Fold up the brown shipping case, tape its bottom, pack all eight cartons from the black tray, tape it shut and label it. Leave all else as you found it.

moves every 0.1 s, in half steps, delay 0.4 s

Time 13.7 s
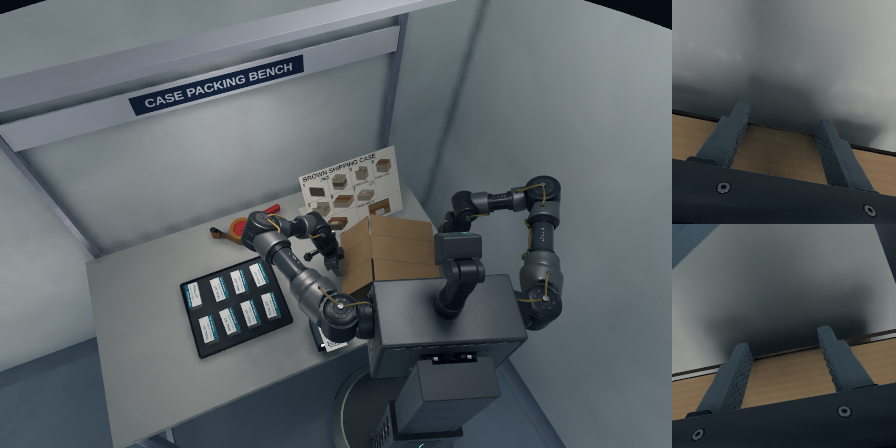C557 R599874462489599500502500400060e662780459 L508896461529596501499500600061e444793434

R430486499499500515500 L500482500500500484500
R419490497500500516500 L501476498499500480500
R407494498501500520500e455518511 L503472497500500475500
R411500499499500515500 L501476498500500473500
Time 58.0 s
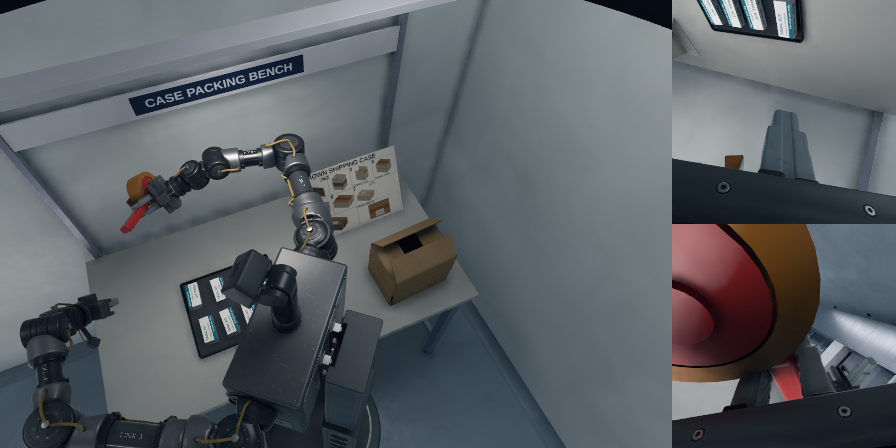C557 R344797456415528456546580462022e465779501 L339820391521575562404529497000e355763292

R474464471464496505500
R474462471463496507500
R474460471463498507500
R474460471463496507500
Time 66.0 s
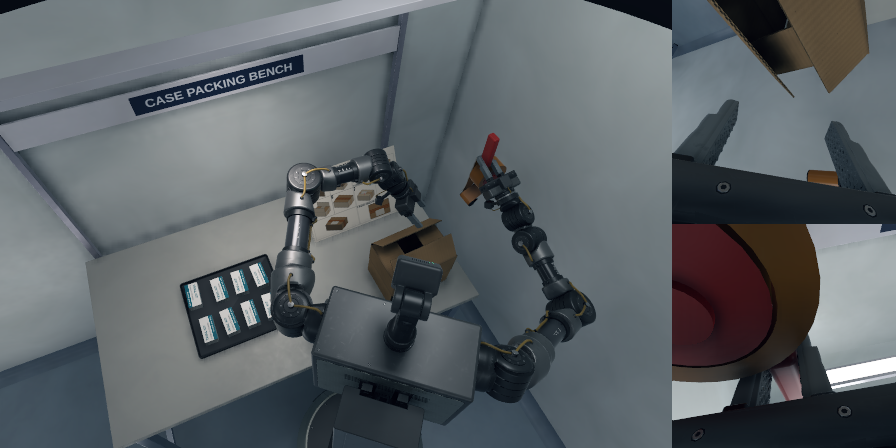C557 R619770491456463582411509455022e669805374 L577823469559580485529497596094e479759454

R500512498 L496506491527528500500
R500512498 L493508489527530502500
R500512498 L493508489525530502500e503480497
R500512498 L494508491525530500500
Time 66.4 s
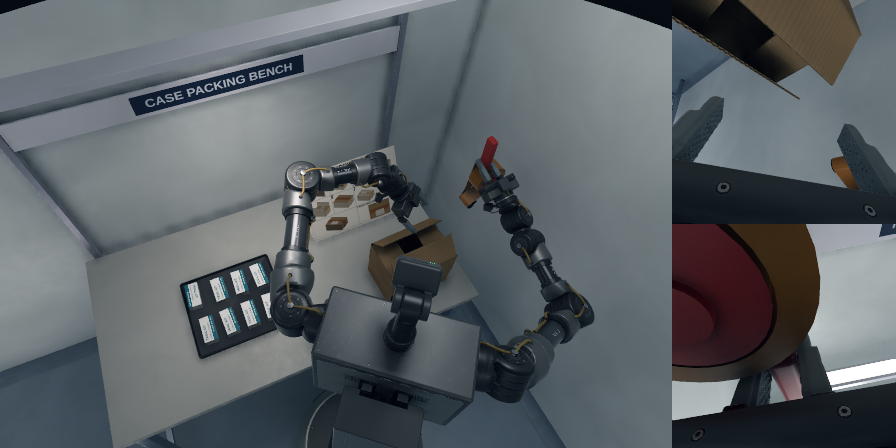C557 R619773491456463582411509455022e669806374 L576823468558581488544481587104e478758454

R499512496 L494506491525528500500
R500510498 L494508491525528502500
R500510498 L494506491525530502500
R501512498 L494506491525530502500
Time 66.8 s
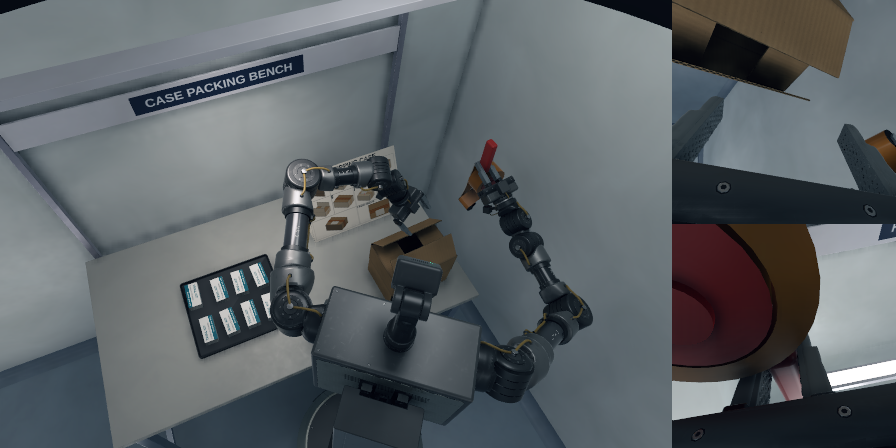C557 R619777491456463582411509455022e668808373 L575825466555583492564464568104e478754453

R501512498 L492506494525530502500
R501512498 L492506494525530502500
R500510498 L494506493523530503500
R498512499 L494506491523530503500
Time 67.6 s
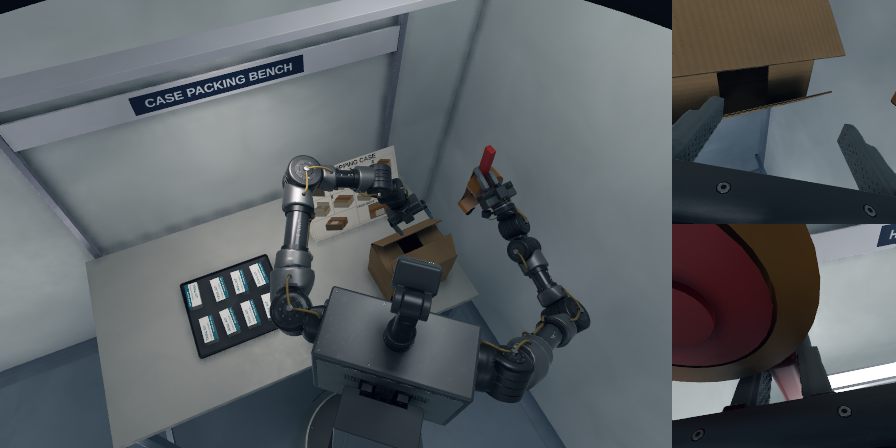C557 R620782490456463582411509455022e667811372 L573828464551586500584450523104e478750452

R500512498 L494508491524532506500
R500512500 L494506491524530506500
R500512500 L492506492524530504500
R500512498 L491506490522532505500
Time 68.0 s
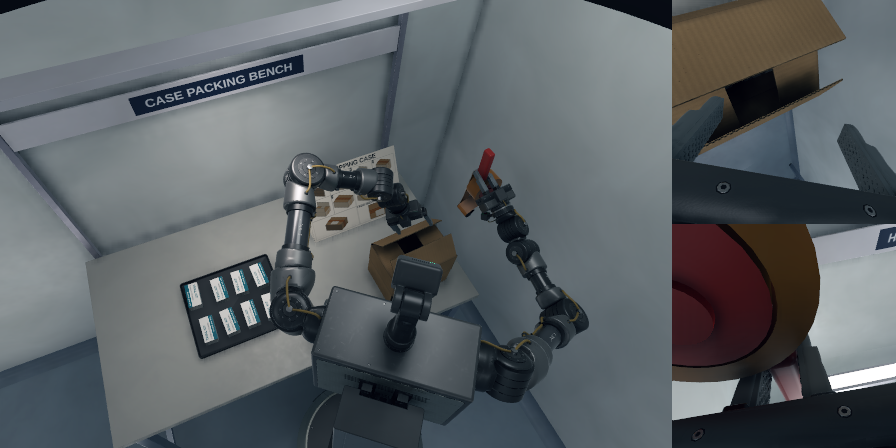C557 R620785490456463582411509455022e667812371 L572830462548588503588452496104e480747452

R499512496 L492506492522532505500
R499512496 L494506491522532507500
R501512498 L496506493521530509500
R501510498 L496504493521532509500e521482493
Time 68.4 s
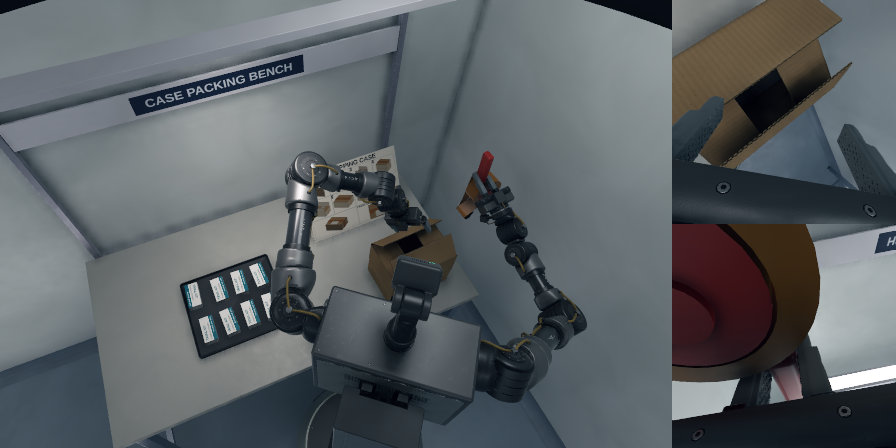C557 R620788490456463582411509455022e666813371 L570832461546589507585458468104e482744451

R501512498 L494506493521532509500e517480492
R500512498 L494504491520532507500
R498514499e500502498 L494504493521532509500
R498512499e498500500 L494506493519532510500
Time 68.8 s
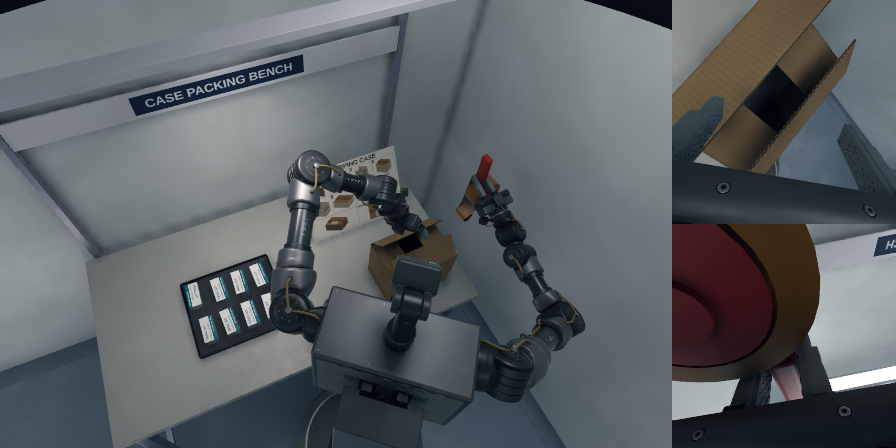C557 R620792490456463582411509455022e665815370 L569833459543590511575472441104e485741450

R500510498502502500500e498504499 L494508493519532510500
R500512498 L494506493520530507500
R501512498 L494504491520530507500
R500506498 L494502493514520505500
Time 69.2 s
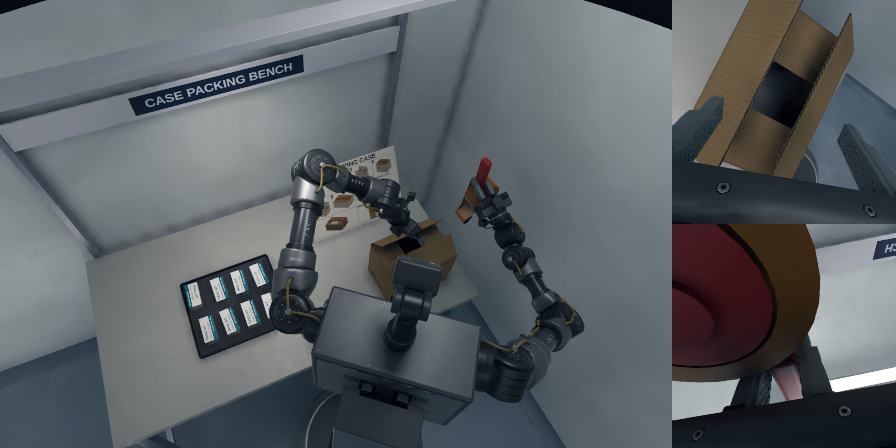C557 R620795489456463582411509455022e665816370 L568834458540590515563485424104e487738449

hold
L500500500
hold
hold
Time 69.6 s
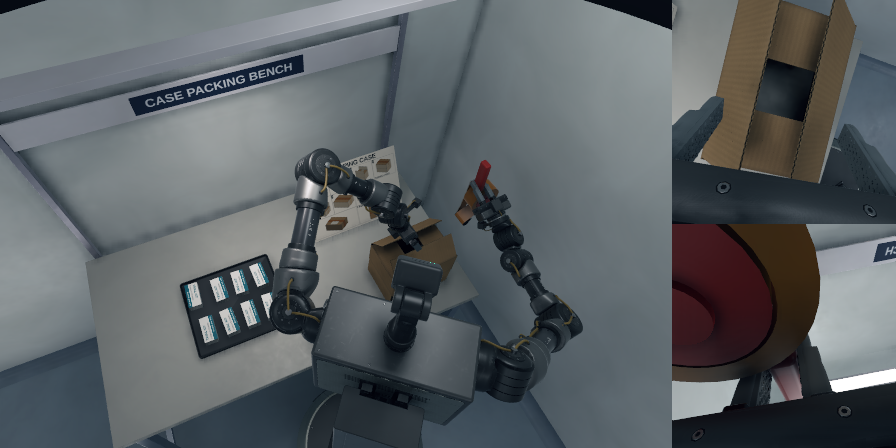C557 R621797489456463582411509456022e664817370 L567835457538591518545499411104e490736448

hold
R500496498
R501496496
hold
R501496498
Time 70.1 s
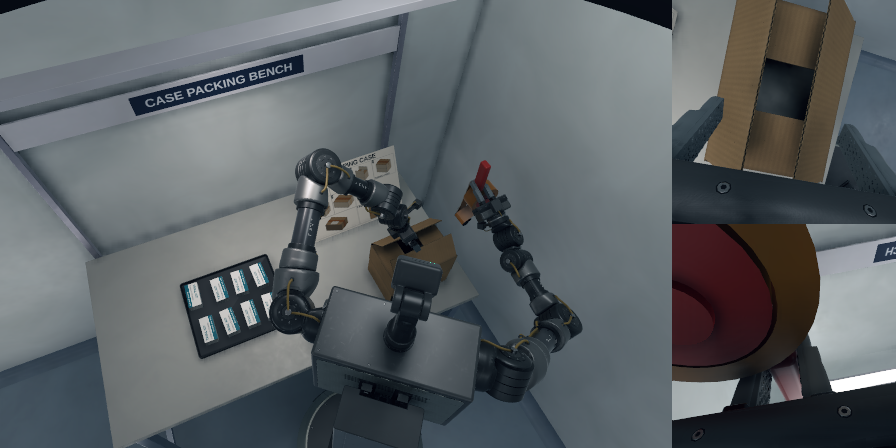C557 R621798489456463582411509456022e664818369 L567836457538590519544500410104e490736447

hold
hold
hold
R491526496 L500540498e501542514
R484554492 L501580498500500500474e506580523
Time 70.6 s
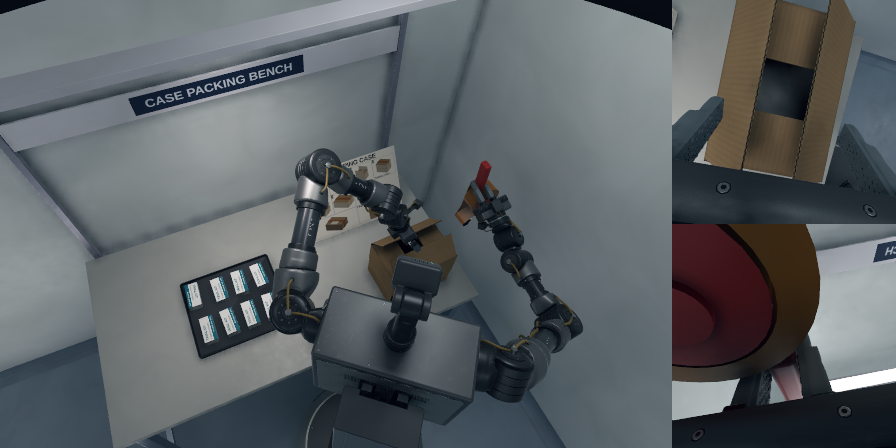C557 R621797489456463582411509456022e665817369 L567836457538590519544500410104e490736447

R477572491 L500594498
R480568493 L498580500
R481570490 L498564499
R483566488 L497554497
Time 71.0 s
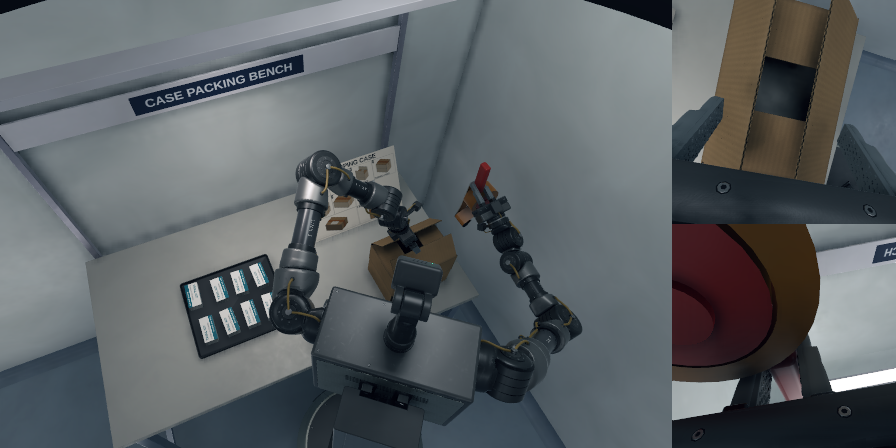C557 R620801488456463582411509456022e664818369 L567841456538591519544500410104e490739448

R485558491 L497546497e501548506
R489552497 L496540501e493548506
R490550500 L497538503e493544504
R489548498 L496534501
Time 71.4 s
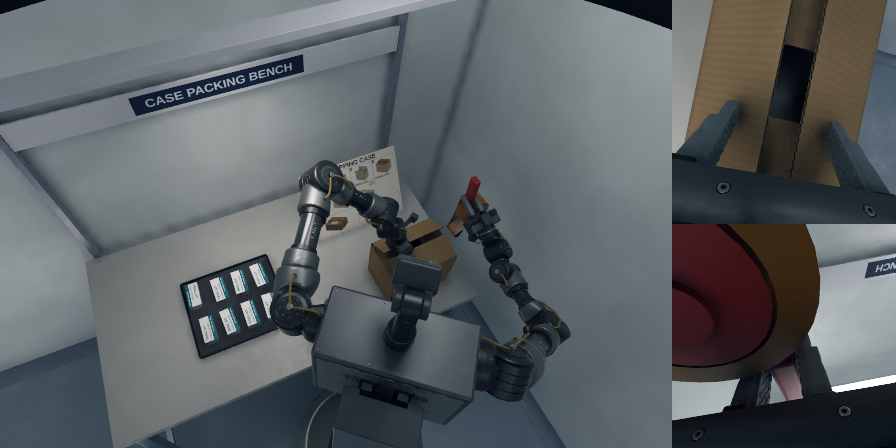C557 R616818486456462582411509456022e657827367 L567857456539590519544500410078e492756452

R494526499 L498524500
hold
hold
R499500502
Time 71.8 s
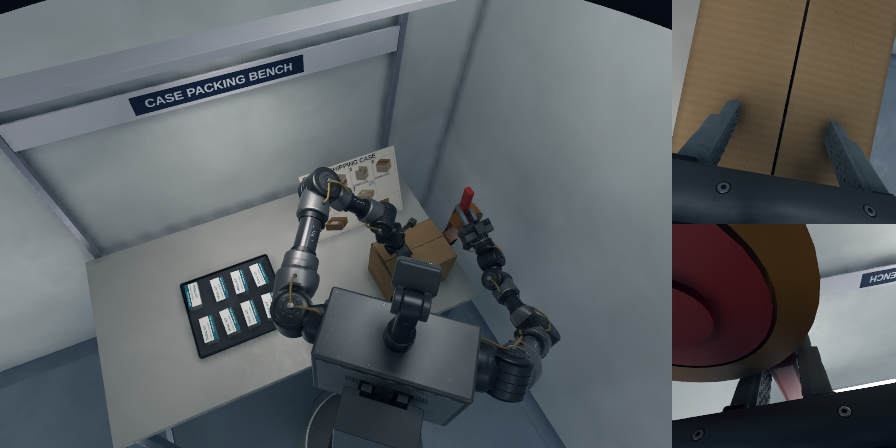C557 R614828485456463582411509456022e652832367 L567863457539590519544500410076e491763453

hold
hold
hold
R501502506
hold
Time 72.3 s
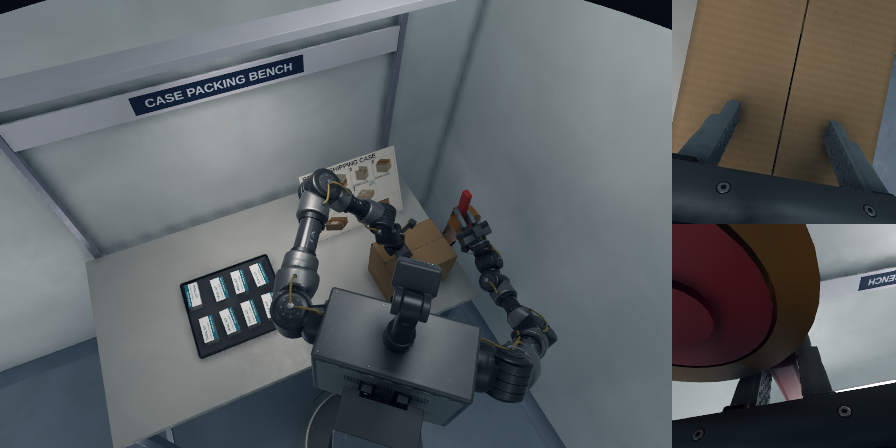C557 R613829485456463582411509456022e652833367 L567863457539590519544500410077e491764453

hold
hold
R489500497
R480500493
R473500490
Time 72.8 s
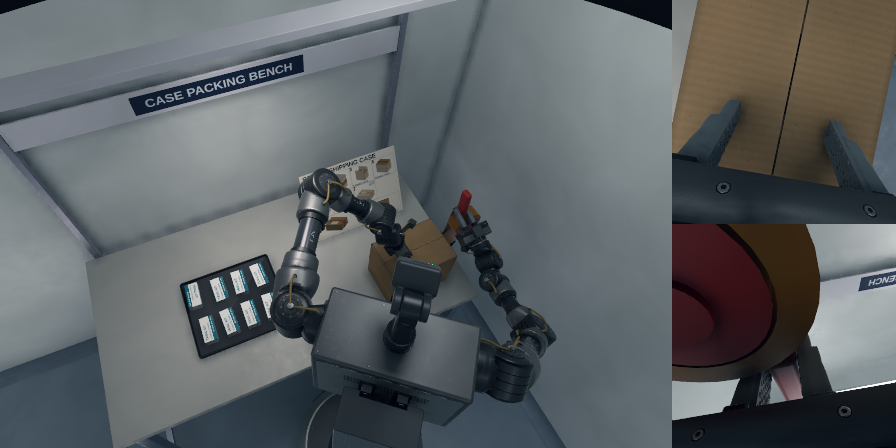C557 R613830485456463582411509456022e651833367 L567863457539590519544500410077e491764453

R475496490
R482486494
R489472498e513486501
R494460501
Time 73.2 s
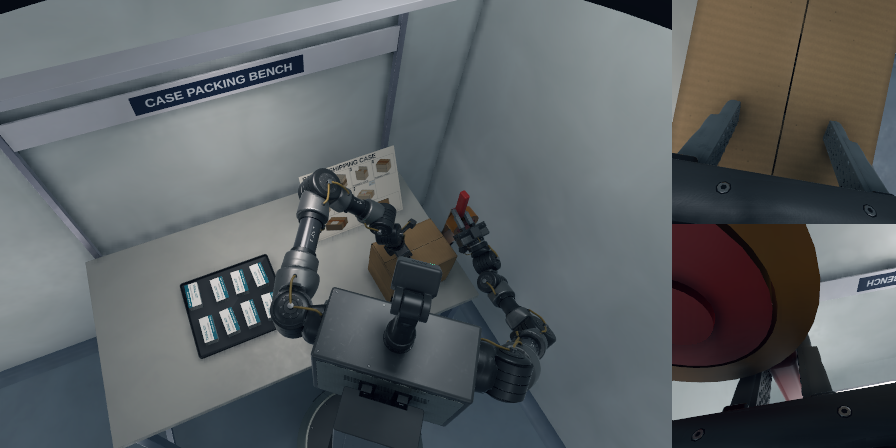C557 R611830484456463582410509456022e651833367 L567863457539590519544500410077e491764453

R494458499
R494460499
R496458501
R501452504
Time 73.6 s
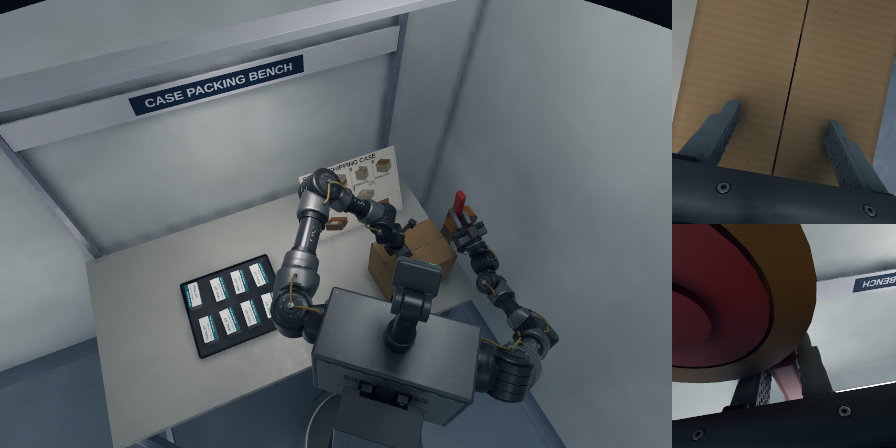C557 R609826483456463582410511457022e653833366 L567863457539590519544500410077e491763453

R503448505
R498458500499498502500
R491474496503498497500
R482492492504500493500
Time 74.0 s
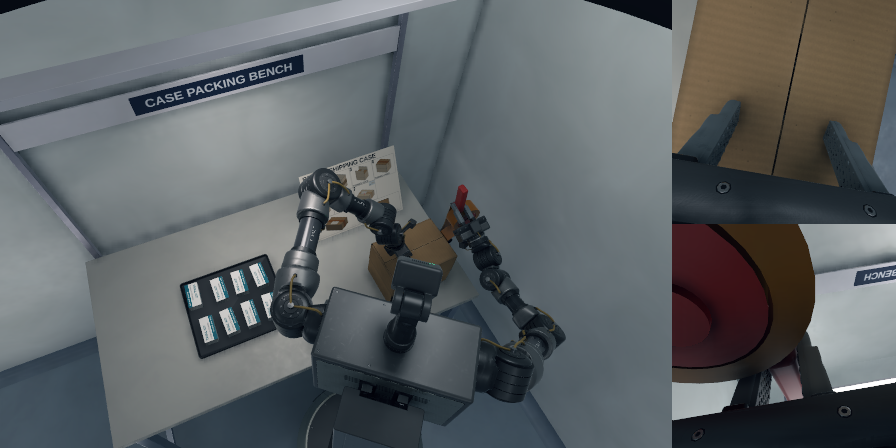C557 R608818483456463582410511457022e656829366 L567863457539590519544500410077e491763453

R475502492504500491500
R475508490504500491500
R477510489506500490500
R477510489504500493500
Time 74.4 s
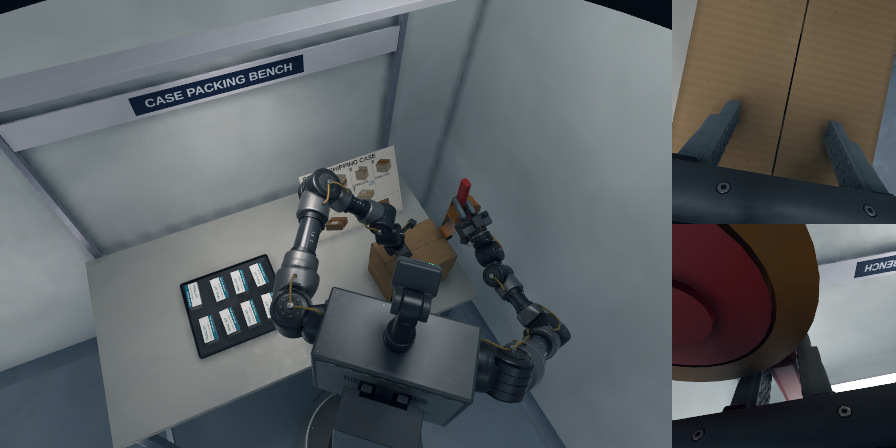C557 R606811482455463581411512456022e659827366 L567863457539590519544500410077e491763453

R477510491504500493500
R475508492504500493500
R475510490504500491500
R470510487502500493500
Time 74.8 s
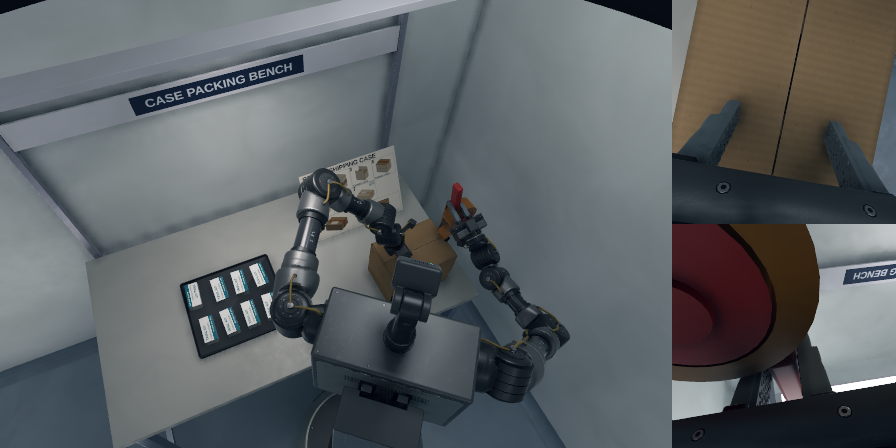C557 R602813479453463580412518457022e659827366 L567863457539590519544500410077e491763453

R465510484502500493500
R461510483502498493500
R464510486501498494500e498502500
R475510492499500496500e498500500
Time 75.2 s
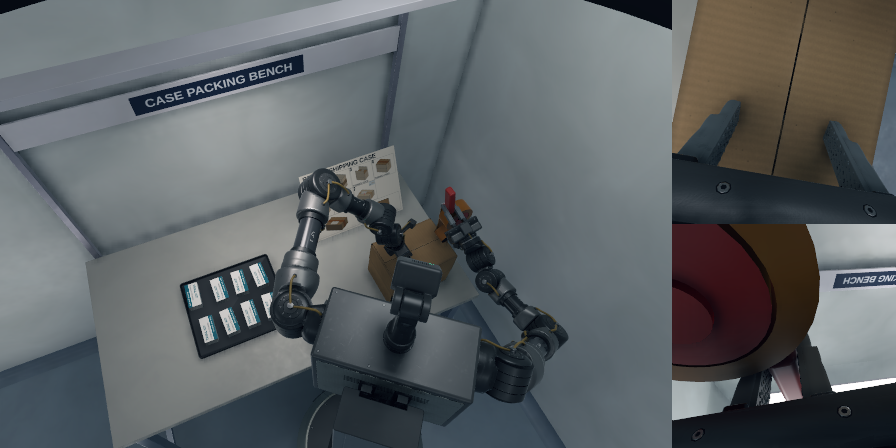C557 R596813477451463579413525458022e658828365 L567863457539590519544500410077e491764453

hold
hold
hold
R487512497500498498500 L500496498495504497460
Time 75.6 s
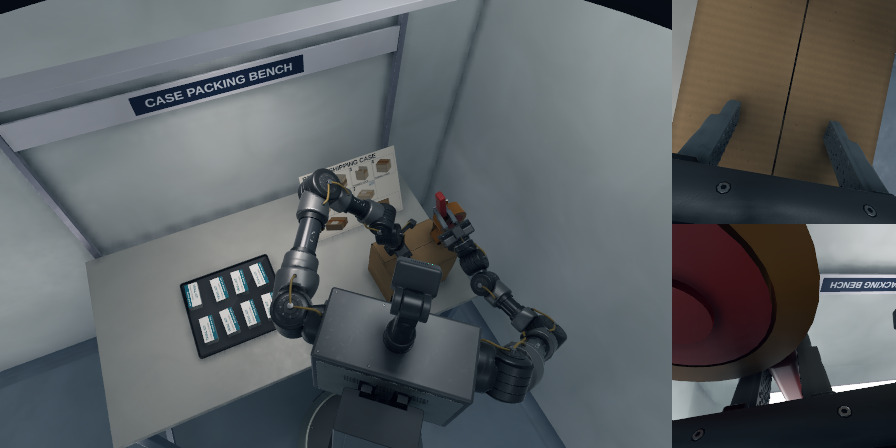C557 R590813473449464578414530458022e657829365 L567863457539590519544500410077e491764453

R473514490502498493500 L501478498490508494460
R466516486504500491500 L502464501489508490460
R466516486502500491500 L502460508491508490460
R465516484500500492500 L503466512491510488460
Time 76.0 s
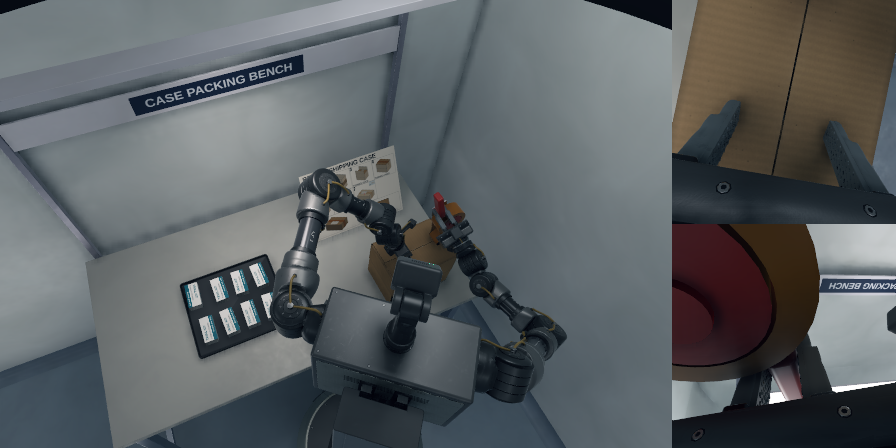C557 R589813473449464578414531458022e657829365 L567863456539590519544500410077e491764453

R466516486501498494500 L505474519489510488460
R468516485502498493500 L505484530489510488471
R468516485502500493500 L505490536491510490500
R467516483501500494500 L506494540491510490500
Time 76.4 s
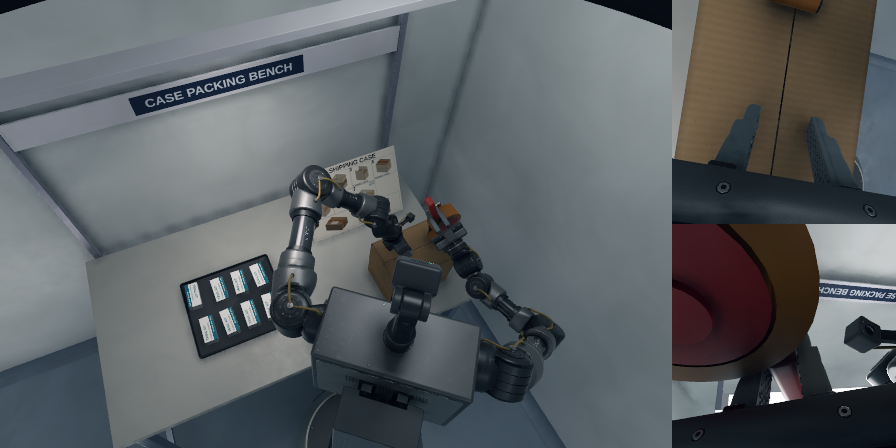C557 R582814470446465576418540460022e656829366 L568856457547588509537490408029e483761454

R467516483501498494500 L504496540489508488500
R469516483502498493500 L502498543489508488500
R467516483502500493500 L503498545491508488500
R465514484501500494500 L504496542491510490500
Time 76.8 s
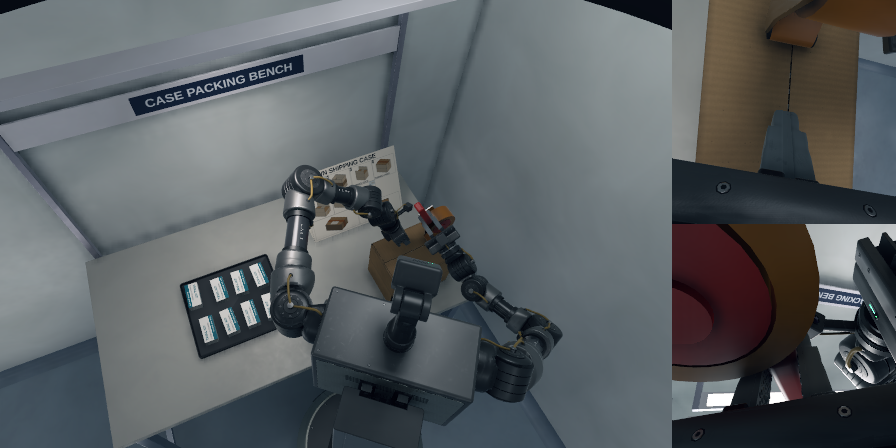C557 R575816467443466575421548462022e654830366 L569853464554584499529481406000e478763454

R465514484501500494500 L506496540491510490500
R460516481502500491500e487508505 L511496536491510488500
R453518477504500491500e485510506 L516498531491508490500
R448518474504498491500 L524500531494506493500
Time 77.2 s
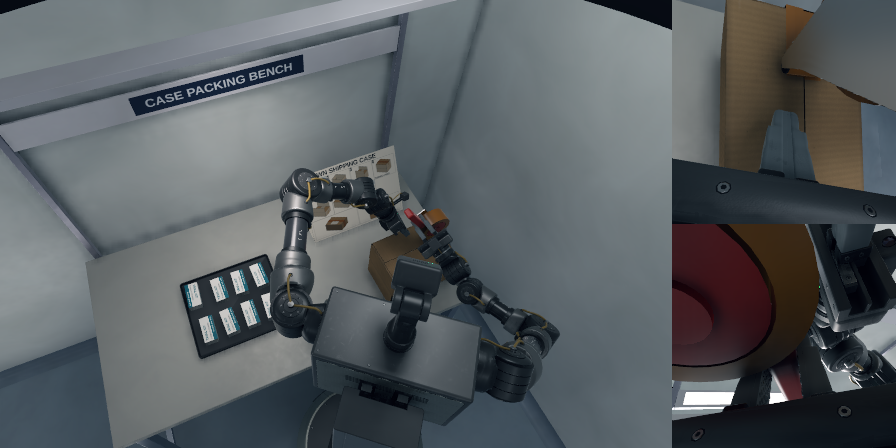C557 R569817463441468574425555464022e653831367 L569852473560579490521472406000e477767454

R444518473502498491500 L532504529497502497500
R446520472502500491500 L539508525500500498500
R448522472504500491500 L546508520
R446520472504500491500 L547508517
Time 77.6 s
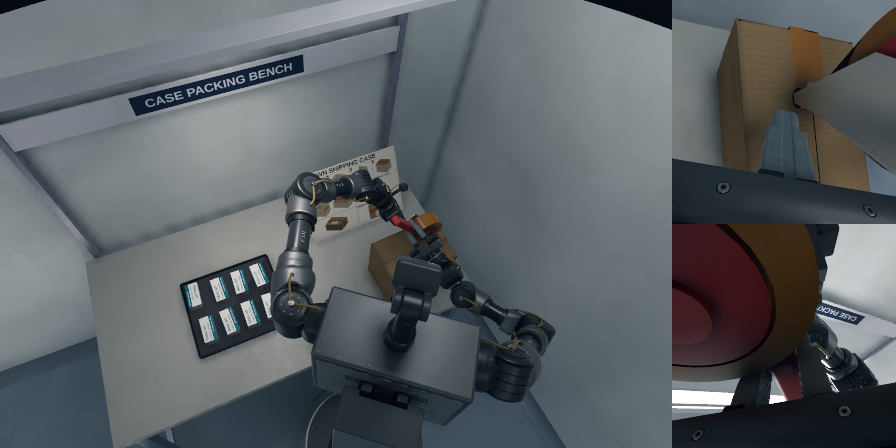C557 R560819459438470573430563466022e650833368 L573851480565574481513465407000e482771454

R444518473502500491500 L547508515
R444516473502498491500 L545508516
R448518474504498491500 L542510512
R450518473504500491500 L537510491500500500500
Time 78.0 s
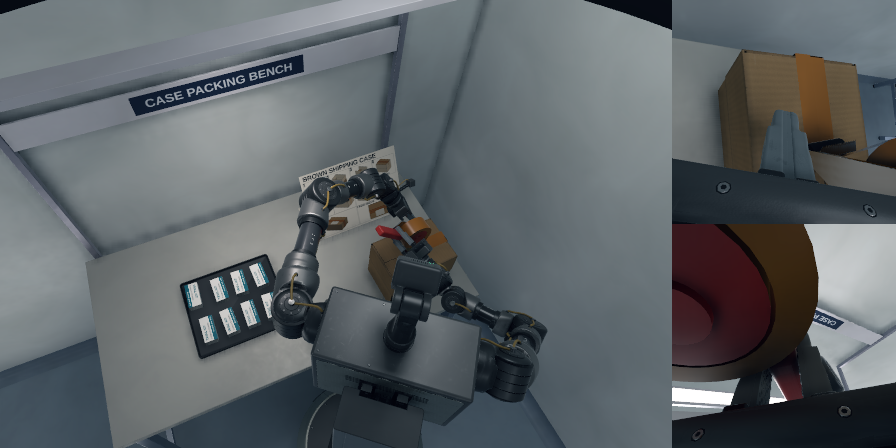C557 R550822454436472571436570469022e647835369 L580853484565573481512465407000e491774453

R453518475502500491500 L534510469
R451518475502500493500e470514503 L529510458
R451518477504500493500 L524510457
R452518479502500493500 L523512461
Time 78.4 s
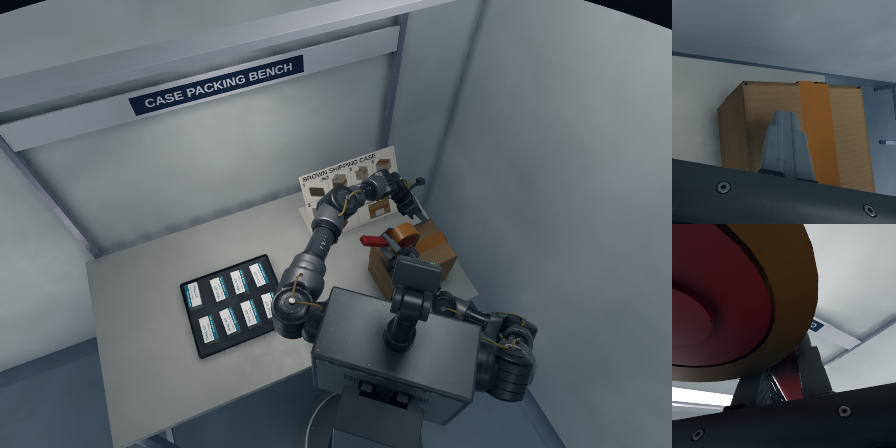C557 R539825449433476570443577472022e641838370 L589855486565573481513465407000e504779449

R456516480502500493500 L522516466
R455518478502500493500 L515522476
R455518478504500493500 L505526488
R454518478502500491500 L501528498
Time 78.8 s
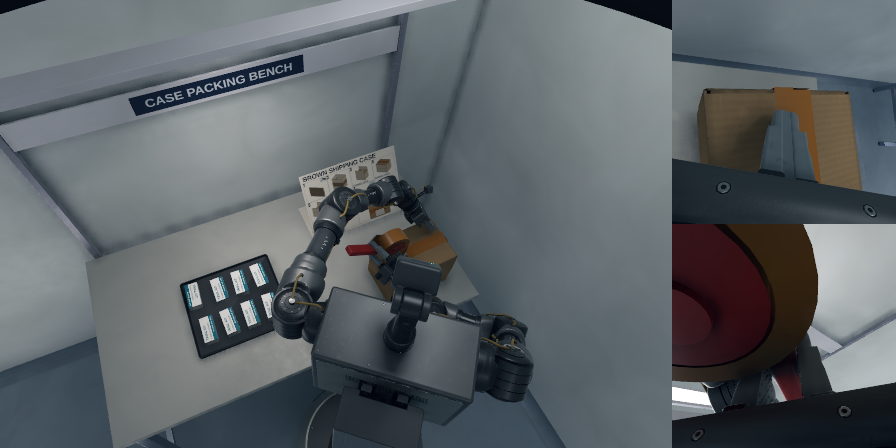C557 R528829443431479569451584476022e634841371 L596857477565573481513465407000e506780448

R455520478502500491500 L500528500
R458518479502500493500 L500518500
R465516484502500493500
R468516487502500493500
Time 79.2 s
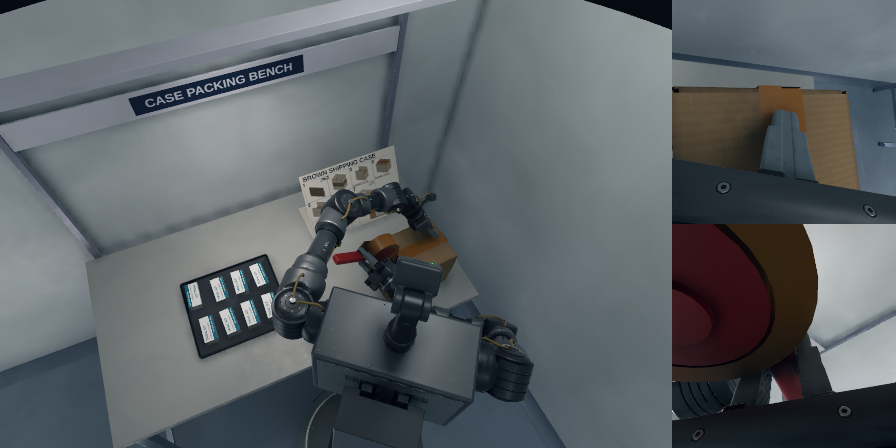C557 R519832439429482569458589480022e627844371 L598862474565573481512465407000e507783447

R468518487504500493500
R470518489502498493500
R477518489502500493500
R479518491504500493500e482504500
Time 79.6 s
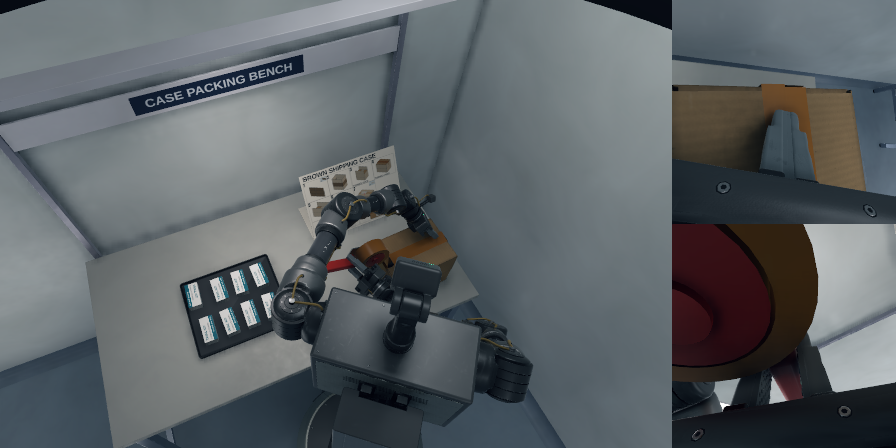C557 R510836434428485568466592483022e621846370 L598863474566573481512465407000e507784447

R480520493506500490500e482502502
R484522496505500488500e486500503
R489528497505500488500e492502500
R493532498505500486500e494502499
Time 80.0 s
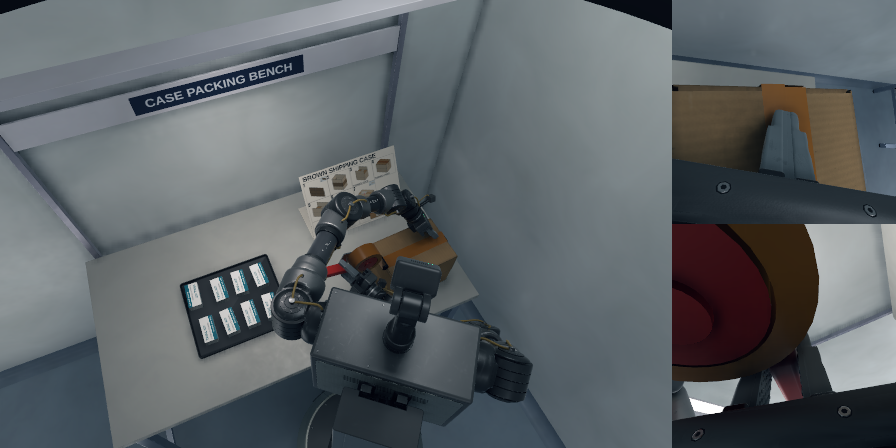C557 R505840431427488567471595486022e616848369 L598863474566573481512465407000e507784447

R498532500505500488500e496500499
R510522506504500491500e507496502
R521510511e517494504
R524502513e517494504
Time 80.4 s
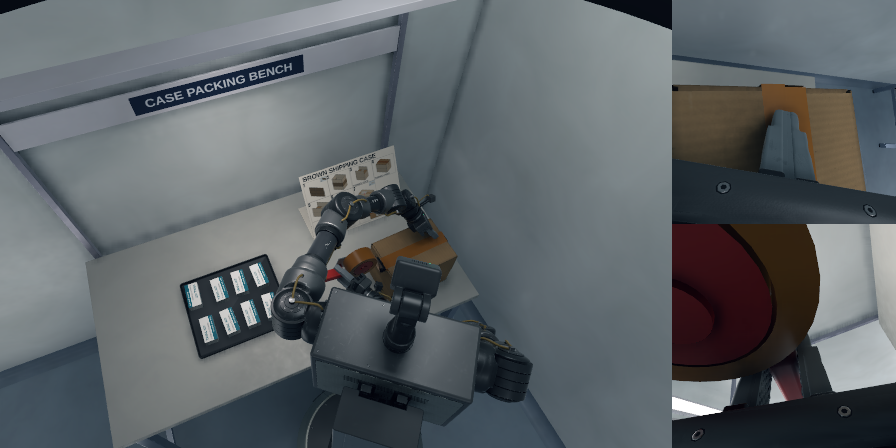C557 R502845430426491567478597489022e614848369 L598863474566573481512465407000e507784447

Re514496505
hold
hold
hold
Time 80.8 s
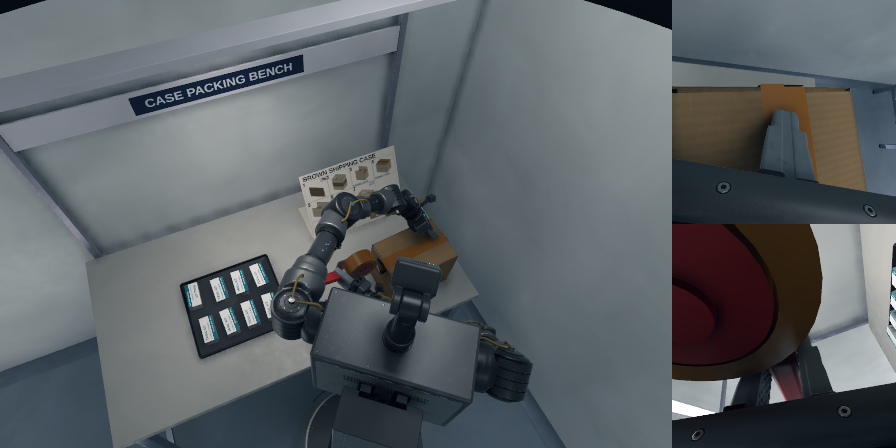C557 R503848431426492567480597490023e615848369 L598863474566572481512465407000e508784447

R510516508
R511530510
R510538508
R512538507
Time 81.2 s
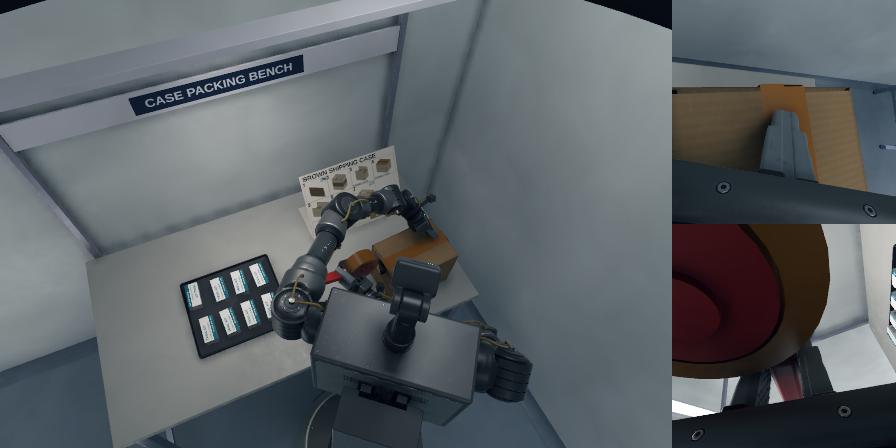C557 R503848431426492567480597490023e616848369 L598863474567572481512465407000e507784447

R512540505
R510534508503502495500
R511512510500502502500
R511488510498502507500
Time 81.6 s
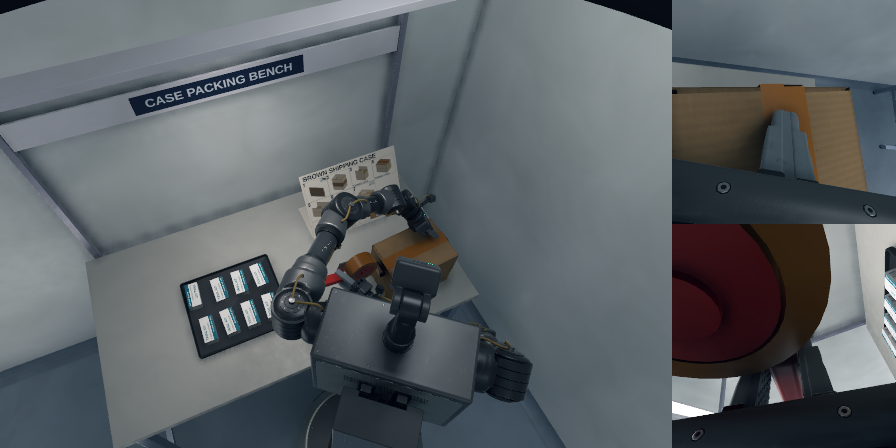C557 R503854431426492566480597490023e615849368 L598863474567572481512465407000e507784447

R513474509494500510500
R512470507495500512500e507496504
R510468506495500514500e505496503
R507470502493500514500e502498500
